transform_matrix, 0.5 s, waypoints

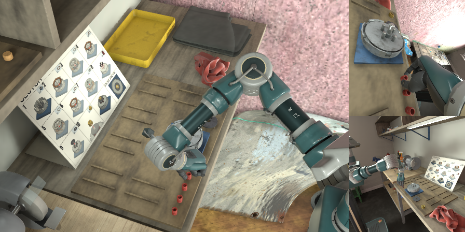R 459 -200 37, -1 0 -100, -58 -82 0, 4, tips 15 32 124, 16 59 125, 6 44 72, -10 40 64, -21 39 57. Base. Camera 246 503 1084, 24 -64 -73, -94 -35 0
matrix: 0.818 -0.575 -0.005 0.459 -0.575 -0.818 -0.002 -0.200 -0.003 0.004 -1.000 0.037; gripper: 0.004; thumb: 0.015 0.032 0.124; index: 0.016 0.059 0.125; middle: 0.006 0.044 0.072; ring: -0.010 0.040 0.064; little: -0.021 0.039 0.057
base: 0.000 0.000 0.000

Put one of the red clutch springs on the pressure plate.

matrix: 0.818 -0.575 -0.004 0.459 -0.575 -0.818 -0.001 -0.199 -0.003 0.004 -1.000 0.067; gripper: 0.000; thumb: 0.015 0.038 0.123; index: 0.017 0.052 0.124; middle: 0.006 0.044 0.066; ring: -0.010 0.041 0.059; little: -0.021 0.040 0.054
